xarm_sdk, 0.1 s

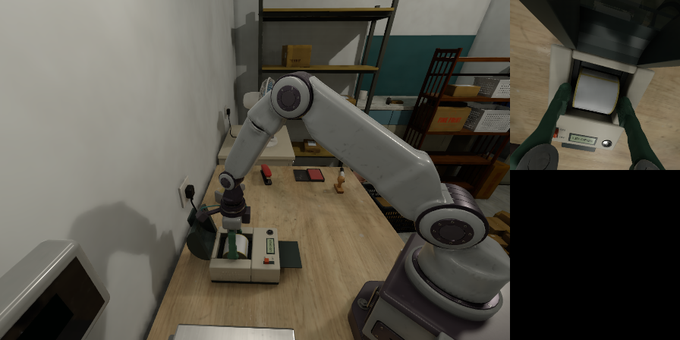R 418 150 89, 0 1 -100, 70 -71 0, 75. Camera 66 398 572, 64 -59 -50, -68 -73 0
arm.set_servo_cartesian([417.9, 150.0, 89.1, -179.7, -0.5, 44.4])
arm.set_gripper_position(637)

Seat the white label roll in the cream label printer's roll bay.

arm.set_servo_cartesian([418.1, 149.6, 90.6, -179.7, -0.6, 44.4])
arm.set_gripper_position(665)
